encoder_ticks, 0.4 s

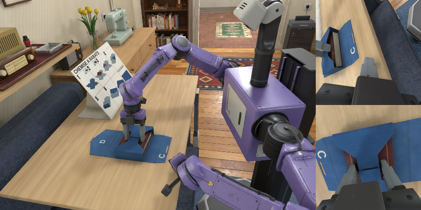R joints 124 11 57 78 -24 -79 1, 547 7 47, 5 17 -98, 95 -30 0, 58. L joints 92 90 88 134 -42 -60 -100, 396 175 26, 16 -73 -66, -45 54 -71, 0. Torso joints 566. Base. Camera 457 771 685, -2 -84 -54, -100 7 -7
3461,2170,2698,2937,1772,1151,2057,58,3093,3072,3050,3568,1575,1361,906,0,566,0,0,2048

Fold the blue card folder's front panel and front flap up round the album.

3461,2169,2698,2936,1772,1151,2056,44,3093,3072,3050,3568,1575,1361,906,4,566,0,0,2048
